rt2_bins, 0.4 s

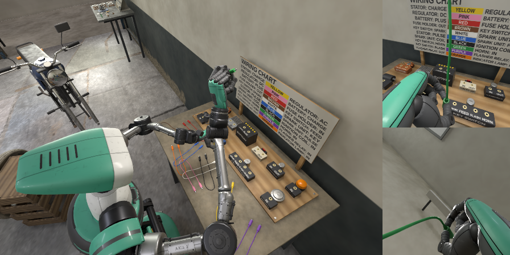R 598 27 627, 87 20 45, -49 41 77, 1, tips 18 35 106, 19 56 107, 6 45 63, -10 43 56, -22 42 51. L 574 55 204, 44 -49 -75, -81 -57 -10, 1, tips 18 -35 106, 19 -56 107, 7 -45 63, -10 -42 56, -22 -41 51. Base. Camera 224 -464 984, 26 64 -72, 89 -45 -8

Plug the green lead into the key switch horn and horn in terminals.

0 128 128 128 128 128 128 254 128 128 128 128 128 128 128 128 128 128 128 128 128 128 128 128 127 132 126 128 128 255 128 128 128 128 128 128 128 128 128 128 128 128 128 128 128 128 128 128
